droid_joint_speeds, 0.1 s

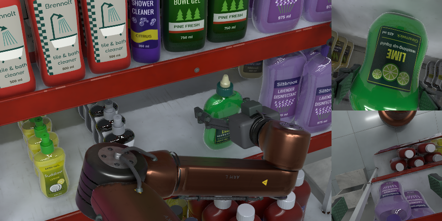R joints 97 69 -62 77 -76 115 -146, 535 -289 289, 0 0 -100, 0 100 0, 138. L joints 86 31 -92 110 13 -92 110, 679 -39 117, 94 3 -33, -3 100 1, 95. Torso joints 557. Camera -157 447 858, 73 -30 -61, -39 -92 -1

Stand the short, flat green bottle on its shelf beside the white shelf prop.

[0.00, 0.00, 0.00, -0.01, 0.00, 0.00, 0.00, 0.00, 0.02, -0.29, 0.00, -0.17, 0.01, -0.10, 0.02, 0.48, -0.002]
